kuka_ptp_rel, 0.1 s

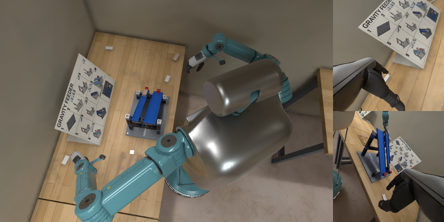R joints 40 43 -41 113 73 -74 -26, 410 -139 210, 0 0 -100, 25 97 0, 21, tips 15 22 125, 15 73 125, 6 43 74. L joints 63 104 -110 104 11 -16 93, 278 592 115, 0 0 -100, -91 -40 0, 63, tips 15 7 124, 15 -97 126, 6 -44 74. Torso joints 374. Base. Camera -54 364 1282, 29 -22 -93, -50 -86 5

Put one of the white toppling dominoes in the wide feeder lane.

R: GRIP(21.9)
L: PTP_REL {A1 0.13, A2 -1.60, A3 -0.29, A4 -2.37, A5 0.51, A6 0.33, A7 0.79}
L: GRIP(56.2)
L: SET_thumb({thumb_x 0.0, thumb_y 2.2, thumb_z -1.4})
L: SET_index({index_x 0.1, index_y -0.5, index_z -1.3})
L: SET_middle({middle_x 0.0, middle_y 1.0, middle_z 2.8})
